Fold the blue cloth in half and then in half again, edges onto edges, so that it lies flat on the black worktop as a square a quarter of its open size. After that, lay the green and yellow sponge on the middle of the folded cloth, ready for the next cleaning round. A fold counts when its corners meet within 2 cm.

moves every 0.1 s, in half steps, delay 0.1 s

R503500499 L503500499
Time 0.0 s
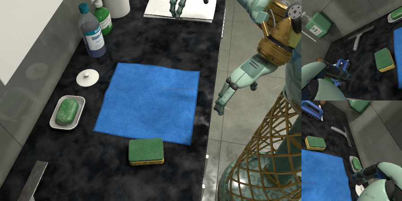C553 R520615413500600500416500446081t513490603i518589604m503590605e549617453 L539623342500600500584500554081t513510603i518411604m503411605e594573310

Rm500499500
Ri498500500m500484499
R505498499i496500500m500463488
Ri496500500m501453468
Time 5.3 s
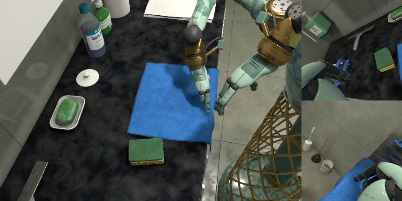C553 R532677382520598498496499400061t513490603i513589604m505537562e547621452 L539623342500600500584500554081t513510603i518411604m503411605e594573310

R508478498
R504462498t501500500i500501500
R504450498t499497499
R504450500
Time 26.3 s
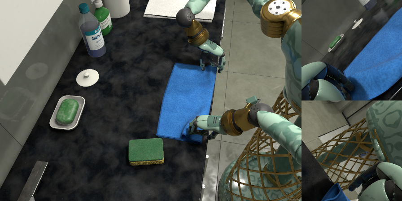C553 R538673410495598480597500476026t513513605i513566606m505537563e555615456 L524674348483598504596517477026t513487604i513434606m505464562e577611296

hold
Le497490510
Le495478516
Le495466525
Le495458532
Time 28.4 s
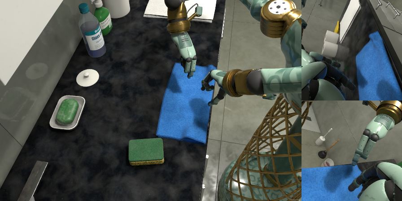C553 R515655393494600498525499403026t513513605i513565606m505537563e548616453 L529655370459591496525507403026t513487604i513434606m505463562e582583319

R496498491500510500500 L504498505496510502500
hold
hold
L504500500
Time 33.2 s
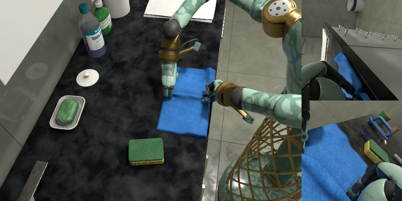C553 R504676387500600499478499402001t513527604i514545606m505537556e542620449 L530676381445583512479500402000t511467605i513449606m505463562e571605318

Rm500500498 Lt503489496i502512496m500500498
Rm500501498 Lt503487495i502514496m500500497
hold
Lt503488496m500500497
hold
Lm500500497
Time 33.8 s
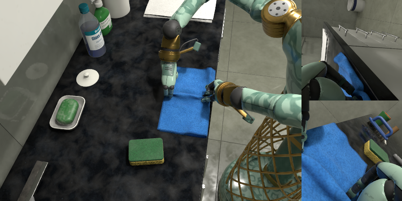C553 R504676387500600499478499402001t513528604i514545606m505538553e542620449 L530676382445583512478501402000t511465605i513450606m505463558e571605318

hold
Lm500500497
hold
Lm500500498
Lm500500498
hold
Lm500499498
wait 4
R503502499 L500504496
R503490499 L499492497
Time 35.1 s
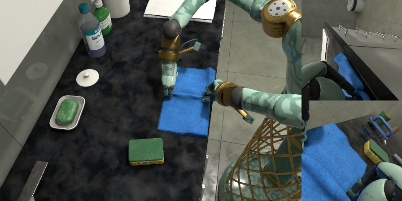C553 R504676387500600499478499402001t513528604i514545606m505538553e542620449 L530676382445583513478501402000t511465605i513451606m506462552e571605318

R503474499 L499476497
R504460500 L501460498
R509454501 L504452498
R510458499 L505458499
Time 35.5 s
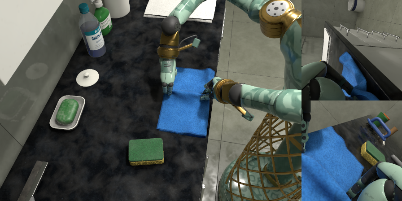C553 R503671387500600500478500402001t513528604i514544606m505538553e543619450 L529671381446583512479500402000t511465605i513451606m506462552e572601318

R506468497 L505470499
R504484498 L503484499
hold
hold
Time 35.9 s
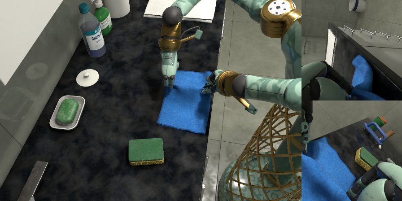C553 R504664387500600500478500402001t513528604i514544606m505538553e544618450 L530665381446583512479500402000t511465605i513451606m506462552e574596318

R503500499
hold
hold
L504500498
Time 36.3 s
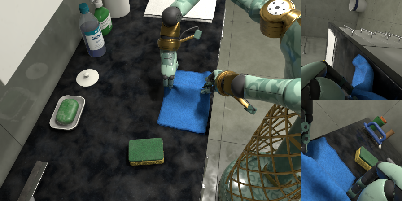C553 R504664387500600500478500402001t513528604i514544606m505538553e544618450 L529665381446583512479500402000t511465605i513451606m506462552e574596318

hold
hold
hold
R504480505i502490496 L504480505507500500500
R506458513t500509498 L506458510513500498500
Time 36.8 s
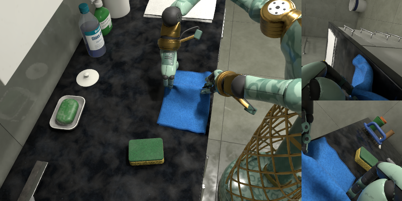C553 R504664387500600500478500402001t513528604i514544606m505538553e544618450 L529665381446583512479500402000t511465605i513451606m506462552e574596318

R508434518i502491497 L507434516519500495500t503488496
R508418526e507488504 L509418524526500495500i502511496e510484487
R509412533e505488503 L511412529529500494500
R512416539i501490496e505494503 L509416536531500495500
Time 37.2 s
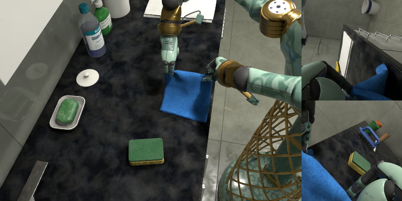C553 R505651391500600500478499402001t514528604i515545606m505538553e546616452 L530651385448582523479514403000t511465605i513451606m506462552e576592315

R514434555e517492507 L511436553532500493500
R516456572 L517458570532500493500
R516478579 L519480578528500496500
R516494576 L518494576524500495500
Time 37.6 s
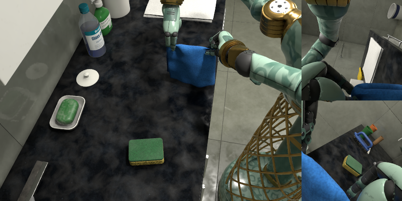C553 R507637403500600499478499402001t514528604i514545606m505538553e551614454 L532637397452577542481537409000t510465605i513450606m506462552e575593315

R514506552503498499500 L513506549516500496500
R507514520 L508514518510500499500
R498524483504500500500 L500524484502500501500
R493532457505500499500 L495532458496500502500
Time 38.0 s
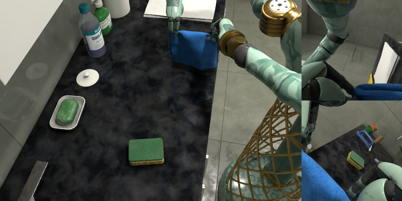C553 R509637415500600500479500402001t514528604i514545606m505538553e557614457 L534638409454573551482548414000t510464605i513450606m506462552e571602318

R490532438505500499500 L490532441491502504500
R488526430505500499500 L489526431487502502500
R488522426507500500500 L489522428486500504500
R489520424507502500500 L488520426486500504500
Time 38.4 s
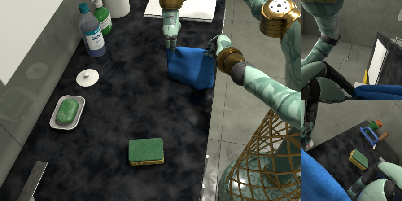C553 R506644403501600504479504402001t514528604i514545606m505538553e551615454 L532644397453575547480543412000t510464605i513450606m506462552e572604311

R487520423504502500500 L488520426486500504500
R486522425504500500500 L488524426485500503500
R487528427505500499500 L489530428487500502500
R489536428505500499500 L489536431487500502500
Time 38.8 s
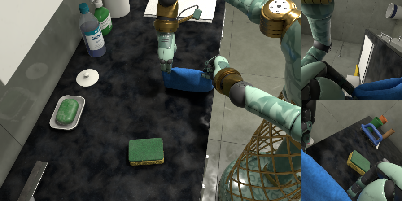C553 R503649387502600509478510403001t514528605i514545606m505538553e538618445 L528649381451578539479533408000t511465605i513450606m506462552e575602303

R489540431504500500500 L489540436487500502500
R489542436504500500500 L490542438489498503500
R489544443504500500500 L491546444489498503500
R494546448e474530450 L493546449489500503500
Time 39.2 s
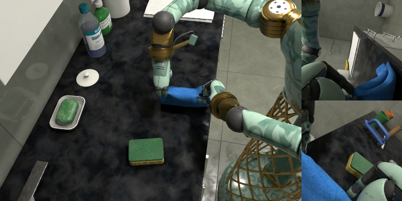C553 R499657372503599514479514403001t514528605i514545606m505538553e528622434 L525658366450580533479526406000t511465605i513450606m506462552e577604298

R495546458502500501500e480528456 L495546458492500502500
R496546467502500501500 L497548466495500501500
R496542475502500501500 L498542476495500501500e493524505
R499536481 L499534481
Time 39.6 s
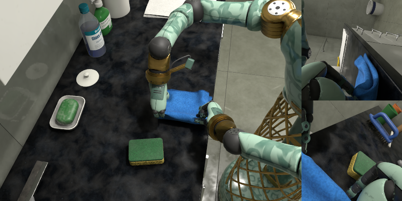C553 R497668362504599516479517404001t514528605i514545606m505538553e524627426 L523668356449581528479520404000t511465605i513451606m506462552e578610295

R502520489500500500500 L502520489497500501500
hold
hold
hold
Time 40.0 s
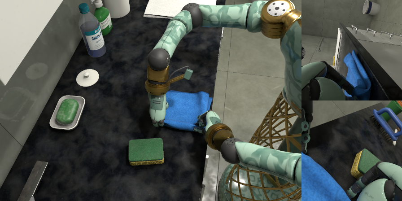C553 R497673359504598517479517404001t514528605i514545606m505538553e523629423 L522673354449582526479518404000t511465605i513451606m506462552e577612295

hold
Lt502489497
Rt499503499i500498499m500499502 Lt502497498i500505498m500501502
Rt499493500i499511501m500500505 Lt502511500i500493500m500501503
Rt499486500i499519500m500499508 Lt502521499i500485499m500501508
Rt499485500i499520499 Lt502521499i500483499m500501505
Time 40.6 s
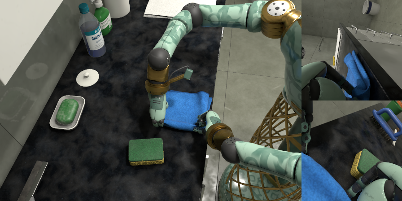C553 R497673359504599517479517404003t513527605i514547606m505537555e523629423 L522673354449582526479518404000t511467605i513450606m506463554e577612295

R504500500t500490500i499513499 Li499489499
Rt500496500m500500502 Lt500506500m500500504
Ri500501500 Li500499500
Rm500500501
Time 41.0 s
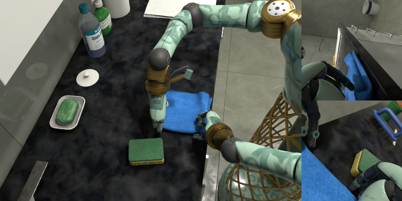C553 R497673360504599517479517404026t512513605i513566605m505537561e523629423 L522673354449582526479518404026t513487604i513434605m506464560e577612295

hold
R503496499 L504496500
R503478499 L504484500
R503458502 L503468499
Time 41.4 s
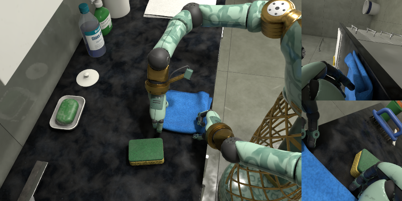C553 R497672359504599517479517404026t512513605i513566605m505537562e523629423 L522672354449582526479518404026t513487605i513434605m506463563e577612295

R505444515497498501500 L506454497499498497500
R506440534492494502500 L509444493499494495500
R504456565483490502500 L519442483497484489500
R503478594477486500500 L529444471493474480500
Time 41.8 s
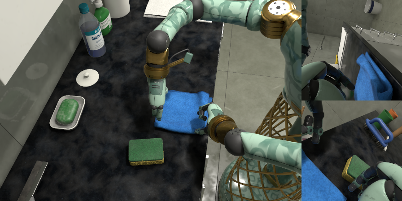C553 R497660364502599512482512402026t512513605i513566605m505537562e524625427 L523662353450583524483517403026t513487605i513434605m506463563e579604295

R502490608476484502500 L535450460492466474500
R502492608475484504500 L535456456491462472500
R501492605474484501500 L534458453490460469500
R501492600476484502500 L534462453492462470500
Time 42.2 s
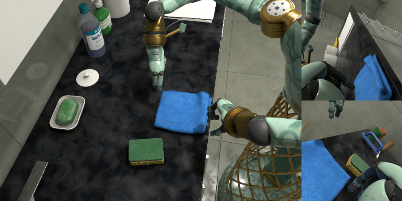C553 R496658387501600493493493401026t512513605i513566605m505537562e537620445 L530652344464593507511512401026t513487605i513434605m506463563e588587296

R500492591477486503500 L529468459492468474500
R502494575480488502500 L525474466493474480500
R501496554487490502500 L519480476495480485500
R501498533493494500500 L514488485496488491500
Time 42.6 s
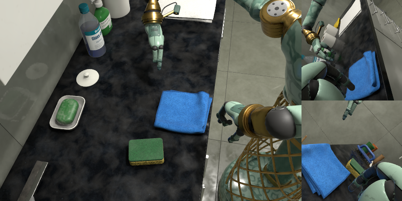C553 R496656405501597476502476403026t512513605i513566605m505537562e544617451 L536645335480598496535503406026t513487605i513434605m506463563e596576302

R504500514497496501500 L508494491499494495500
hold
hold
hold
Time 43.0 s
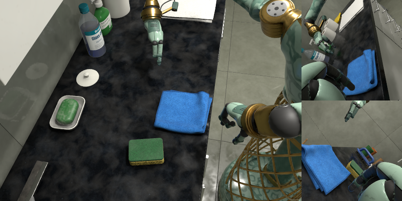C553 R495656408501596474505474404026t512513605i513566605m505537562e545617451 L537644334484599494539501408026t513487605i513434605m506463563e598574304

R504498500
hold
hold
L503502502
